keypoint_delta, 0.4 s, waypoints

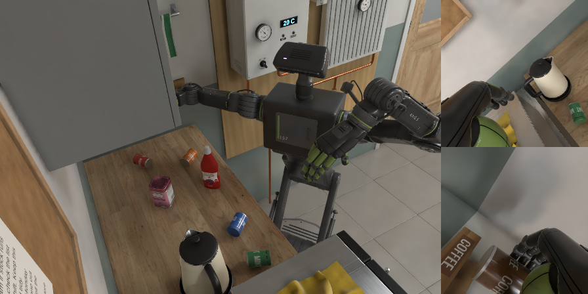R -601 783 1314, -51 3 86, -86 0 -51, 47, tips 15 14 124, 21 76 125, 4 76 125, -12 76 122, -28 88 110. L 214 616 657, -6 100 -1, 94 7 33, 96, tips 15 12 123, 21 -106 124, 4 -106 125, -13 -107 122, -28 -104 102. Base. Camera 2002, -6 62 78, 100 9 0

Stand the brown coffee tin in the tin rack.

R497502508488494492513493507t500532492i499482496m500489497r500495499l500501500 L500500499 B500500500
